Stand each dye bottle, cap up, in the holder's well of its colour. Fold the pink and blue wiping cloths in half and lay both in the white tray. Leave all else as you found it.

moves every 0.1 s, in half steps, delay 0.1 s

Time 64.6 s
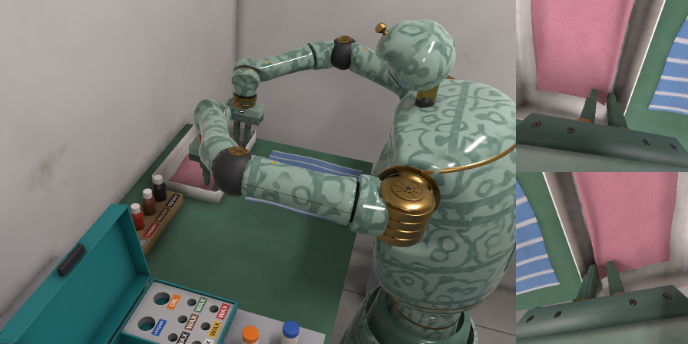C537 R497714572495600493405497531018e570649595 L481714523500600509595503469018e497649448

hold
R502496499
L502498499
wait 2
R502478499 L500478500
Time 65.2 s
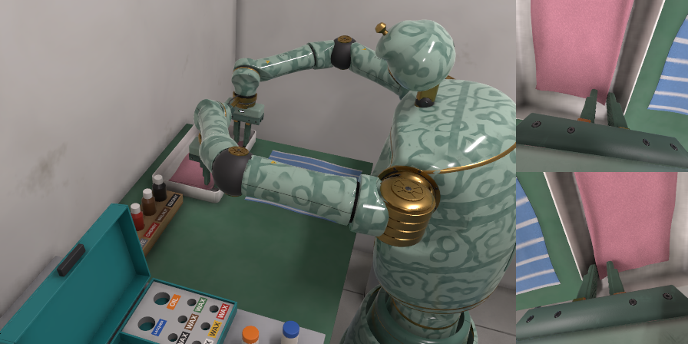C537 R498714572495600493405497531018e570649595 L481714522500600509595503469018e497648448

R502454499 L500456500
R502426499 L502428499
R508414497 L509414496
R536426489e530468518 L534424489
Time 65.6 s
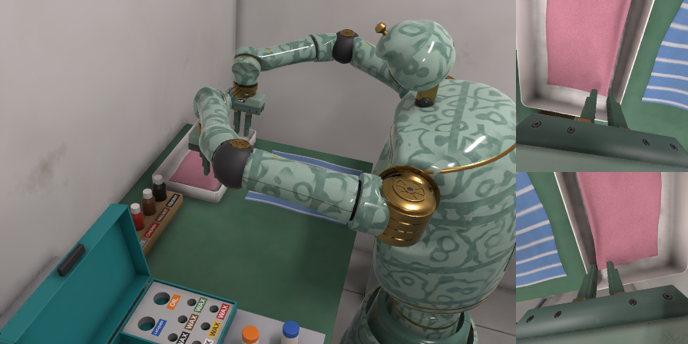C537 R498701572495600493405497531018e571642595 L481701522500600509595503468018e498641447

R568452480499502498500 L564450480499500498500
R590486475 L588484473
R599510471501502497520 L598510469499502498520
R605522469 L601524467498502497500
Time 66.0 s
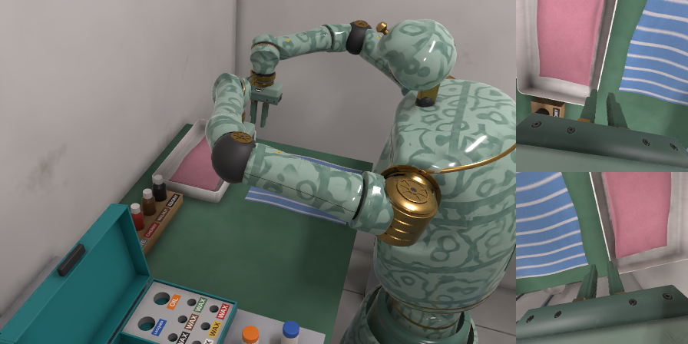C537 R514696567495600494405497532024e582640603 L497696517500600509595503468036e497637440

R609524468498502497500 L604526467
R608524470 L607524468499502496500
R607526468498502497500 L605524466
R605524466 L604524467
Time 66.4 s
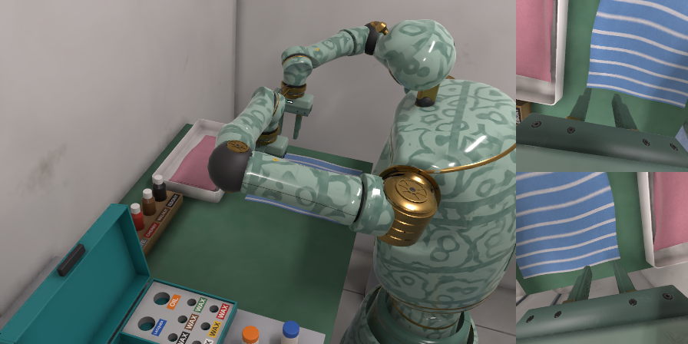C537 R536701561496600493406498533038e595644610 L518701510501600508594501467038e496639437

R601522470 L598524469
R585518475499502496500 L582520475498502497500e499524513
R561514482 L560514481
R531508488 L529506490
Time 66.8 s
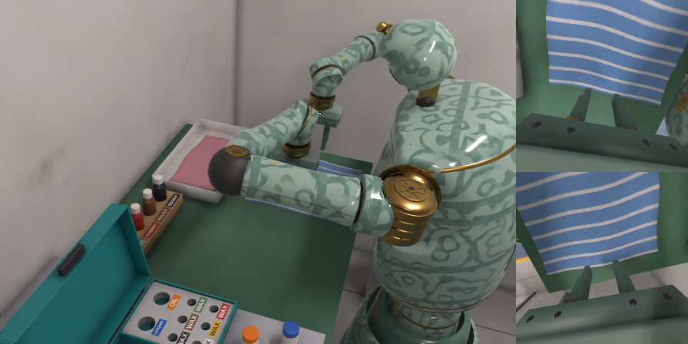C537 R553705556497600493406499534038e604646612 L535705505502600507594500466038e496643440

hold
L503500501
R502500499
R503502501 L502502499
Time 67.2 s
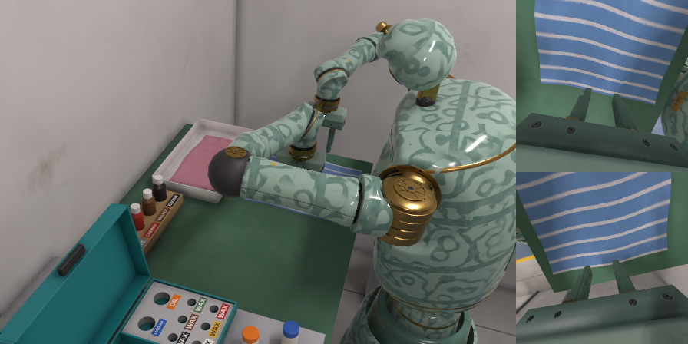C537 R554705555497600493406500534038e605646612 L536706505503600507594500466038e496643440

R501514502 L502512499
R498528501500498500500 L503526501502498499500
R497546502500496500500 L503544505
R495552503 L504552502500498500500
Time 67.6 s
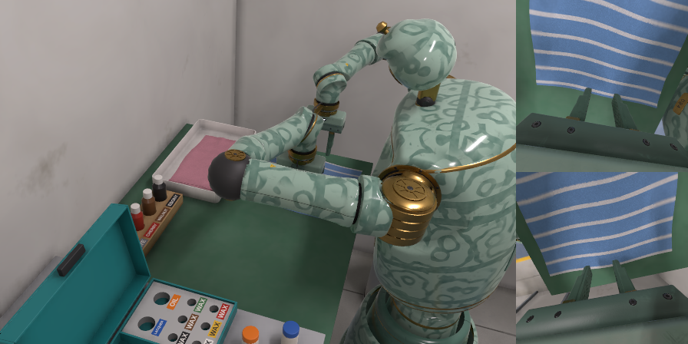C537 R554711556498600493406500533038e604649612 L536711505503600508594499467038e496647441

R499546503500498500500 L504546502
R501532502 L503530501501498502500
R502516499 L502516499
hold
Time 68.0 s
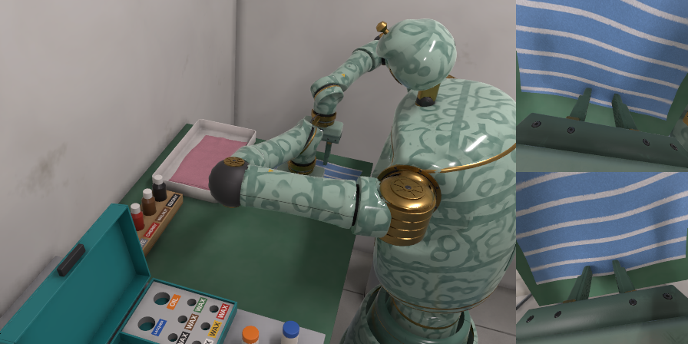C537 R554717556497600493405500532038e604652612 L537717505502600508595500468038e496651442

hold
R502508499499500498493 L501508497500500500493
hold
R502508499497500499493 L499508498500500500493
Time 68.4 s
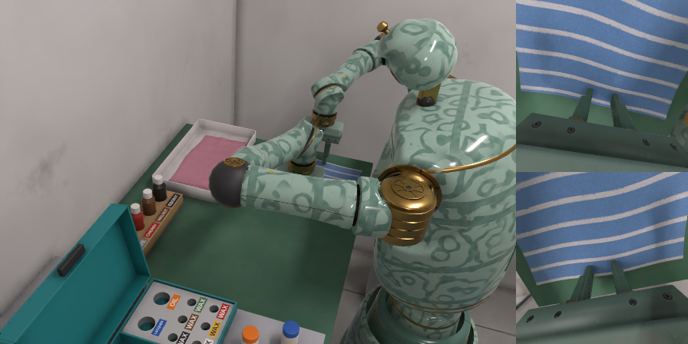C537 R554717556497600493405499532032e604652612 L537717505503600508595500468032e496651442

L497508499
R502508499499500498493 L496508501500500500493
hold
R502508499499500498493 L497508499498500501493
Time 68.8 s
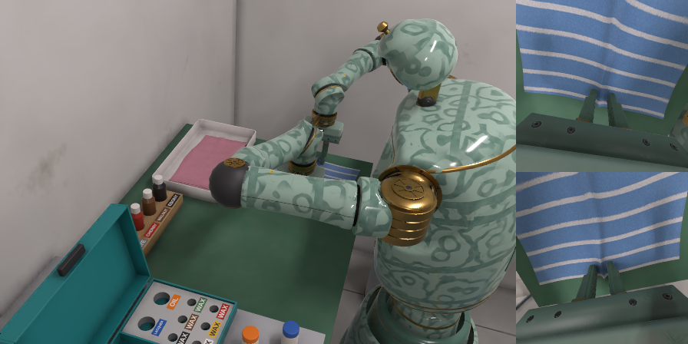C537 R554717556497600493405499532020e604652612 L537717505503600508595499468021e496651441

hold
R503508501499500498495 L499508498500500500494
hold
R503508501499500498497 L501508497500500500497
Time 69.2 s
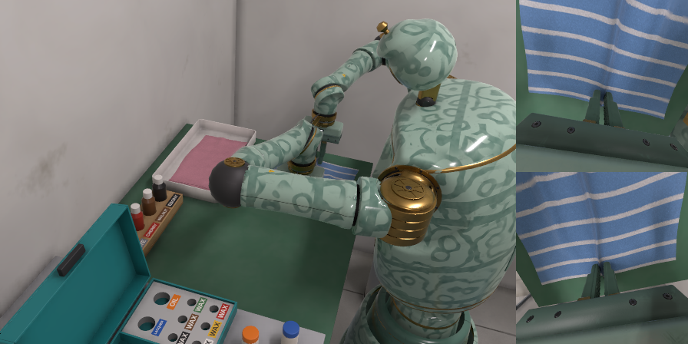C537 R553717556497600493405500532009e604652612 L537717505503600508595500468009e496651441

hold
R502508499499500498497 L501508497498500501497
hold
hold
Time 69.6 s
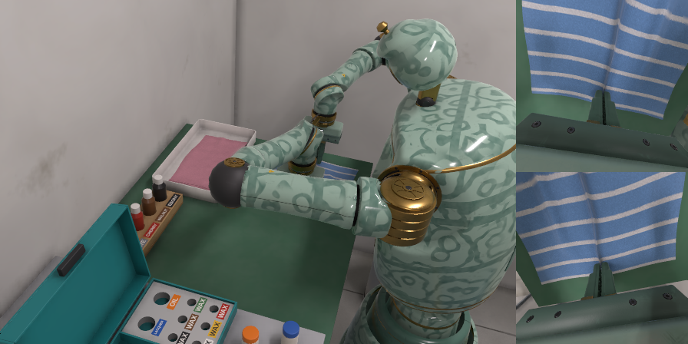C537 R553717556497600493405500532002e604652612 L537717505502600508595501468002e496651442

R503508501500500500504 L502508499499500498504
hold
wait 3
R502492499 L501492497
R502472499 L502472499
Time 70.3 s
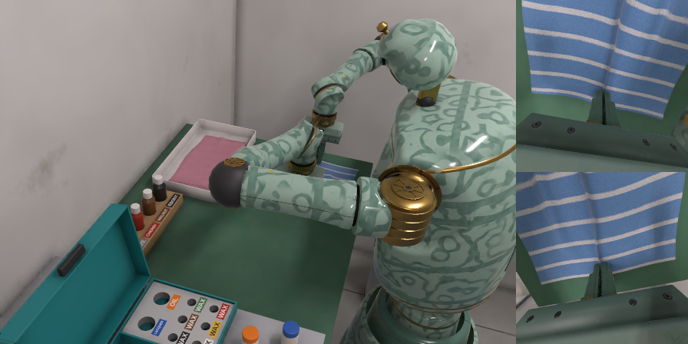C537 R554717556497600493405499532002e604652612 L537717505502600508595500468002e496651441

R500444500 L500444500
R502422499 L502422499
R502412499 L500412500
R500412500499500498500 L500412500
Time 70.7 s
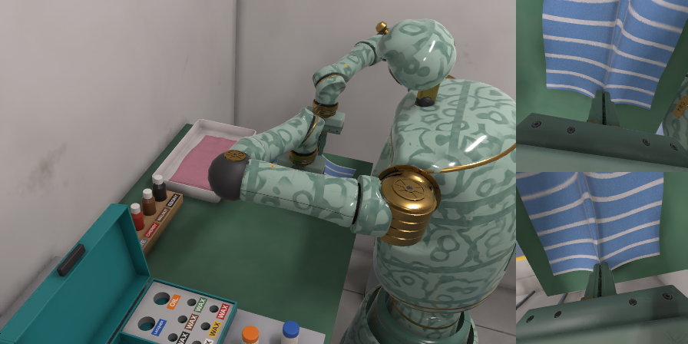C537 R554705556497600493405499532002e605646612 L537705505503600508595500468002e496642440

R497412502 L498410501
R492412503e497450492 L494412502
R483414504e490450490 L483414504
R475418505 L473420506
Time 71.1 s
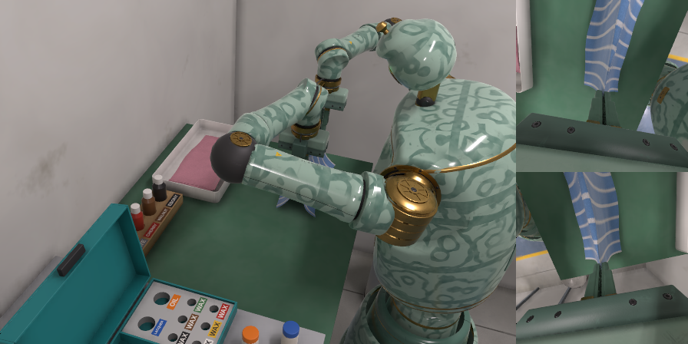C537 R553687556497600492405500532002e605636611 L536686506503600508595500468002e498631439

R474438508 L474438508
R478456508 L480456506
R488478504 L489478502
L496492501
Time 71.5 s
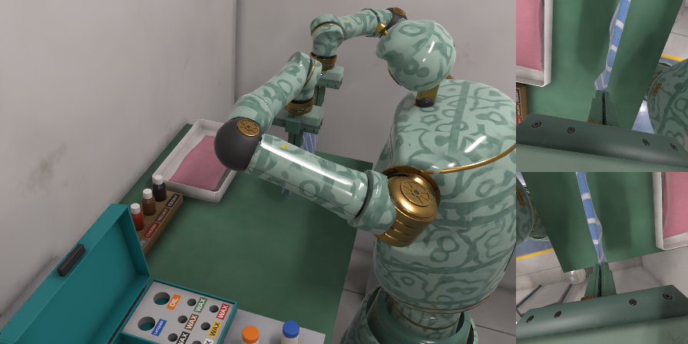C537 R548675558498600492405500532002e603631610 L531675507503600508595500468002e499625437

hold
hold
hold
hold
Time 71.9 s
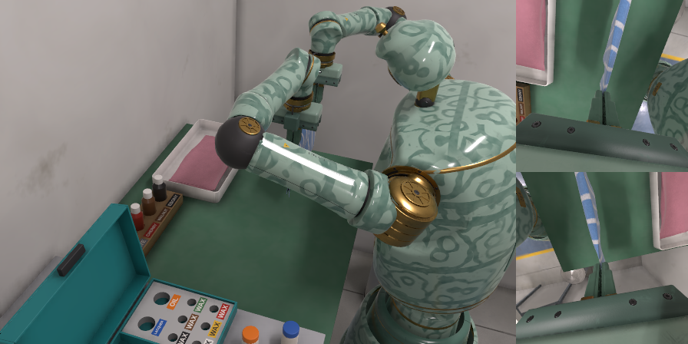C537 R548675558498600492405500532002e603631610 L531674507503600508595500468002e499625437

hold
R501502502
hold
R502500499
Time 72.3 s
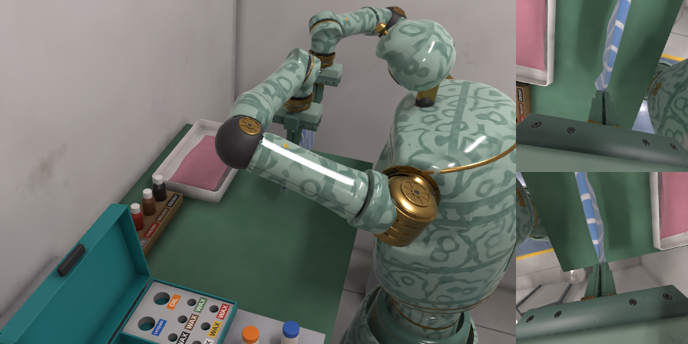C537 R548675558498600492405500532002e603632610 L531674507503600508595500468002e499625437

hold
hold
hold
hold
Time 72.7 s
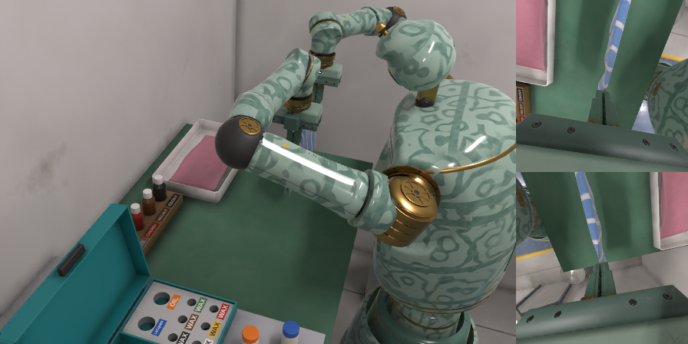C537 R548675558498600492405500532002e603631610 L531674507503600508595500468002e499625437

hold
hold
hold
hold
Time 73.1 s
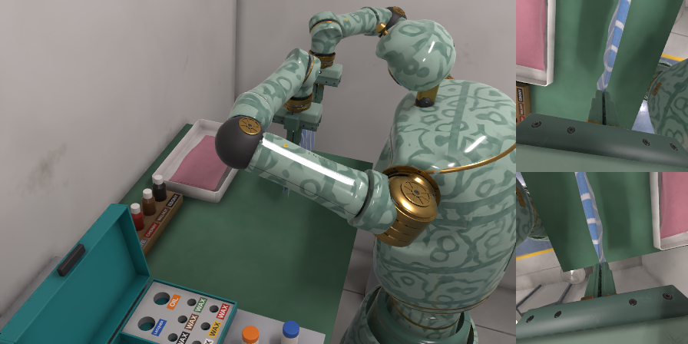C537 R548675558498600492405500532002e603631610 L531674507503600508595500468002e499625437

hold
hold
hold
hold
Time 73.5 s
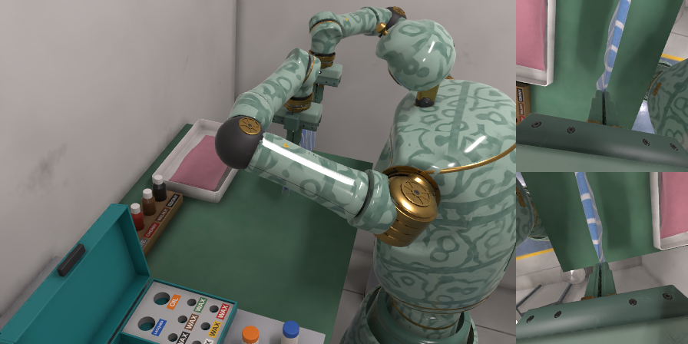C537 R548675558498600492405500532002e603632610 L531674507503600508595500468002e499625437

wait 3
R480498506502500503500 L477498506501500504500
R454496515503500508500 L451496514501500509500
R422494524505500514500 L421494523505498514500
R399494530507500517500 L401492529507498517500
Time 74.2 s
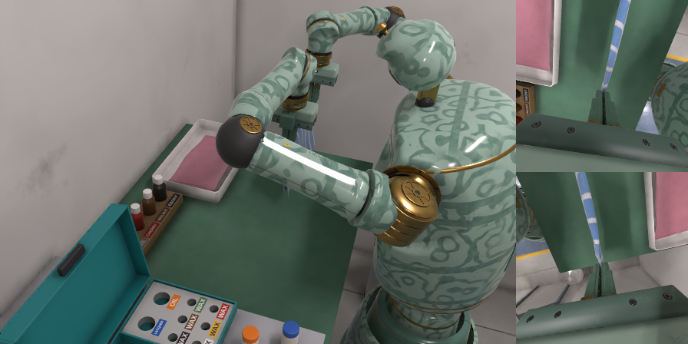C537 R541674560494600493405497532002e599631608 L524674509499600508595503468002e500624437

R389492533506500520500 L388492531506500520500
R387490534508500522500 L385492533506500520500
R387490537508500522500 L387490534508500522500
R386490535508500522500 L387488534506500523500
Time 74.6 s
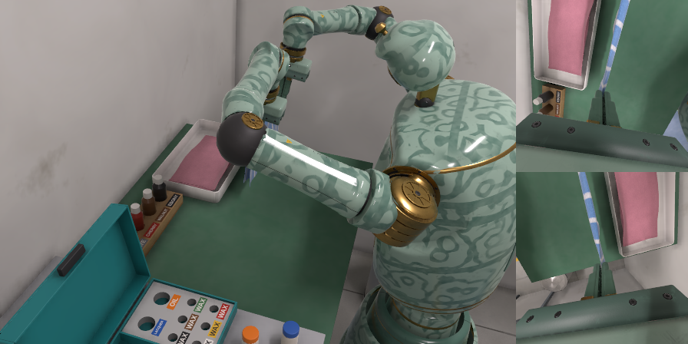C537 R518673567482598498407483532002e589630604 L501673516487598513594516469002e500623438

R387490534508500522500 L386490532506500523500
R388490535509498523500 L385490533508500522500
R387492537509498523500 L386492532508500522500
R387496537508500522500 L387498534506500523500
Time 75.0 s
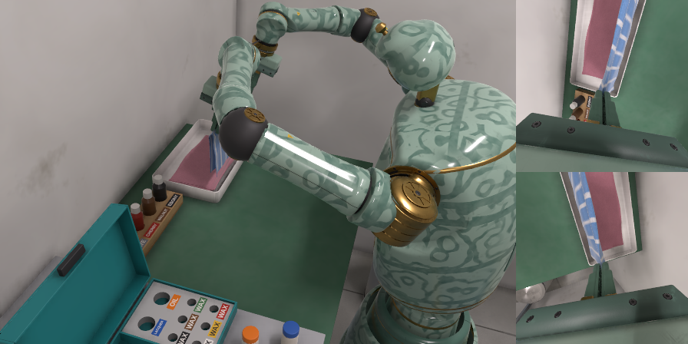C537 R495671574468595502410469530002e578631598 L478671523474595517590531470002e501624443

R390508534508500522500 L392508533506500523500
R396520535509500523500 L395520531508500522500
R408534532508500522500 L407534527508500522500
R427544524506500515500 L427546524506500515500
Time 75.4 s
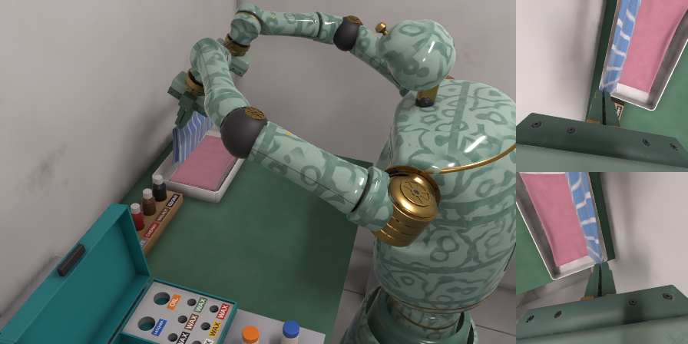C537 R473674581456589506415456528002e567637590 L456674530461590521585544472002e501630451

R472554509502502503500 L472554509501500504500
R519556496499502491500 L519556492496500491500
R549554486496500483500 L547556484496500483500
R556554483494500480500 L554554483494500480500
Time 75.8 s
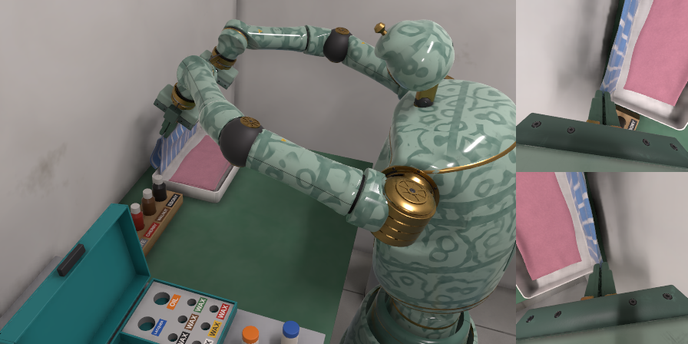C537 R469685582456590506415456528002e565642590 L452685531461590521585544472002e500636452

R554554483492500478500 L552554481492498478500
R555554484492500478500 L555554481492498478500
R556552483492500478500 L555552481492500478500
R556550483492500478500 L555552481492500478500
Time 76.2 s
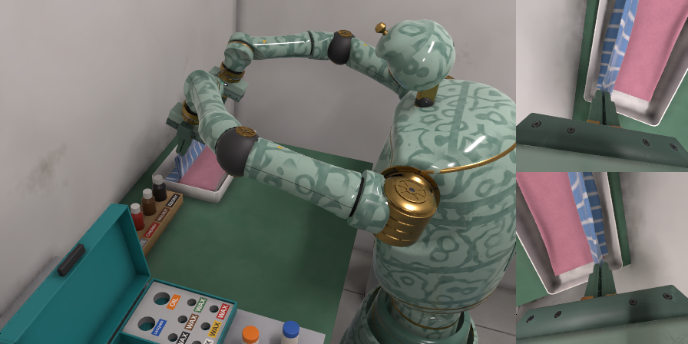C537 R480696578469595502409470530002e568645593 L463696528474595517591530470002e498640449

R556552483492500478500 L555554481492500478500
R554550483494500477500 L552552481492500478500
R552544484494500477500 L549544483494500480500
R546536485494500480500 L545538484495500482500
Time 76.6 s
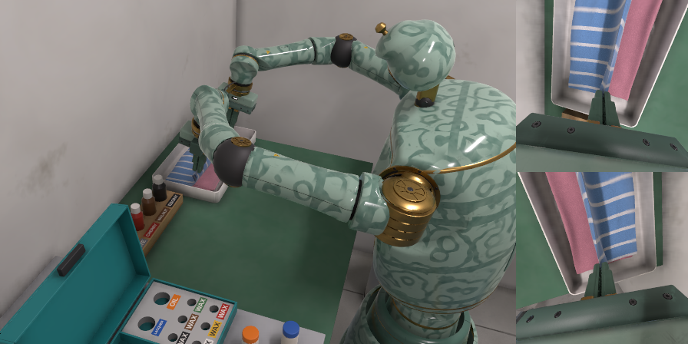C537 R491707575484599497406485531002e570648595 L474707524489599512594515469002e497645448

R538530488494500485500 L538528488496500483500
R532524490495500486500 L532522490495500486500
R518512495 L517512493496500491500
R509502499
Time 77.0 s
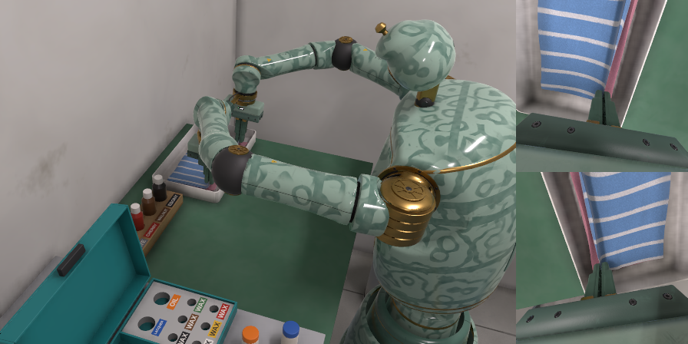C537 R498713573494600493405496531002e571650596 L481713522499600509595504468002e497648447

R503498501
hold
R500498500500500500516 L502498499500500500516
hold
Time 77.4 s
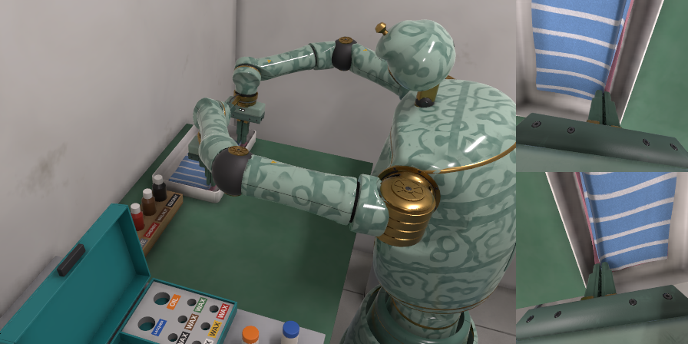C537 R498713572494600493405497531002e571650596 L481713522500600509595503469005e497648447

hold
hold
hold
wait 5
R502480499 L502482499
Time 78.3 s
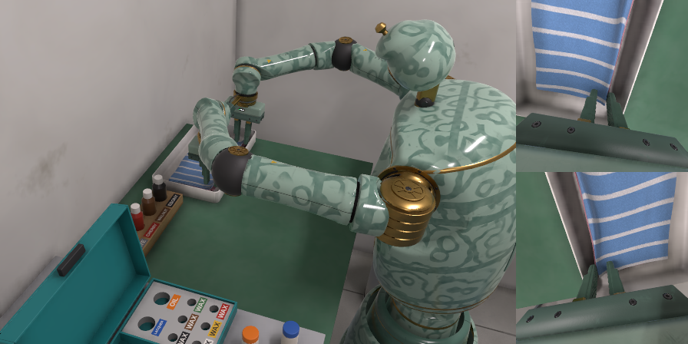C537 R498713573494600493405497531018e571650596 L481713522500600509595503469018e497648447

R502460499 L500462500
R502434499 L500434500
R504420499500500500540 L504420499500498500540
R518414495499500498540 L518414495500498500540
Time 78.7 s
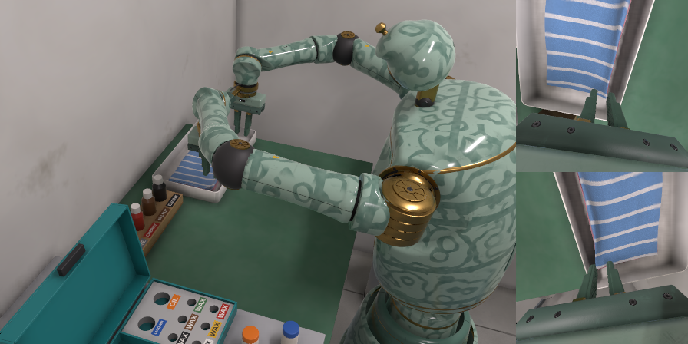C537 R498701573494600493405496531027e571644596 L481701522500600509595503469033e498641447

R535420488499500498540 L535420488500500500537
R559434479502500499513 L560434481e500466471
R577450474 L578450476
R587460472 L587462472
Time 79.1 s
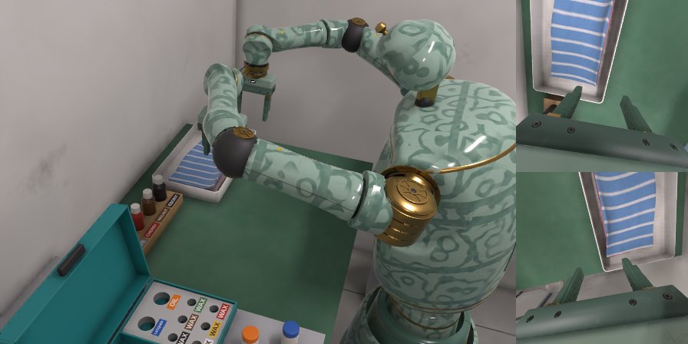C537 R509687569494600494405496531070e579636600 L492688518499600509595504469070e498633441

R586466473 L586466473
R569474477 L568474480
R549482483 L547482484
R525492490 L525492490
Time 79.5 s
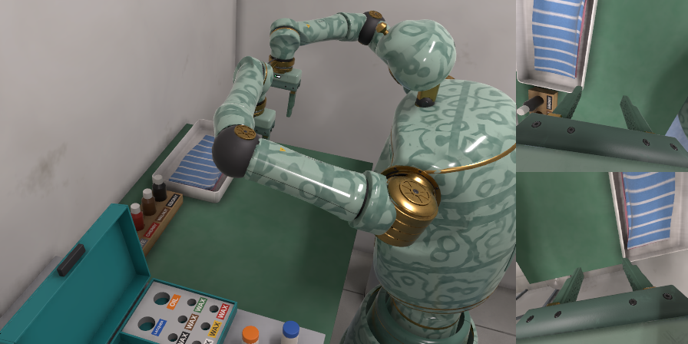C537 R523682564494600494405496531070e588633605 L506682514499600509595504469070e498629437

L509496496
hold
hold
hold
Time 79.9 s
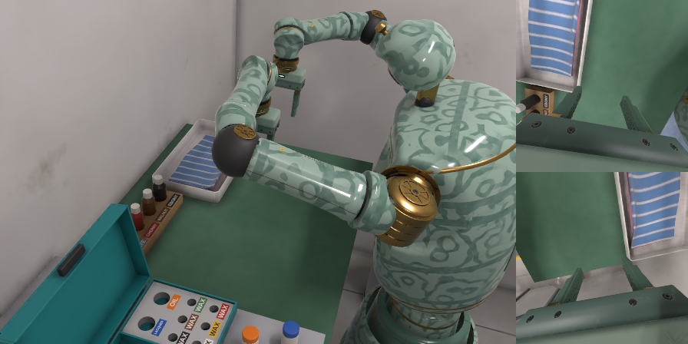C537 R524681564495600494405497531070e589633605 L507682513500600509595503469070e498629437

hold
hold
hold
hold
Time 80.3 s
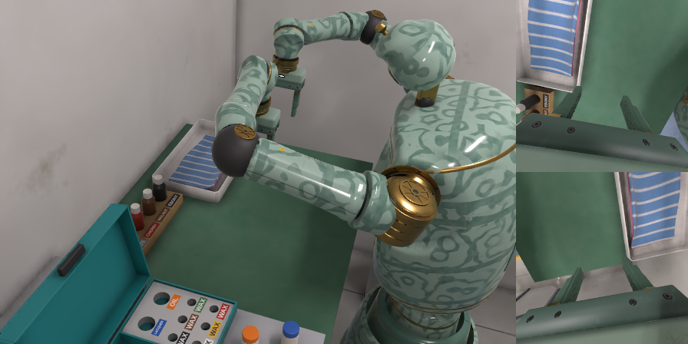C537 R524681564495600494405497531070e589633605 L507682513500600509595503469070e498629437

hold
hold
hold
hold
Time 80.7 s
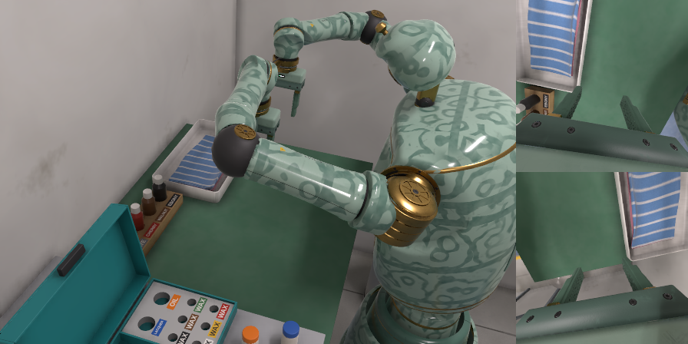C537 R524681564495600494405497531070e589633605 L507682513500600509595503469070e498629437

done
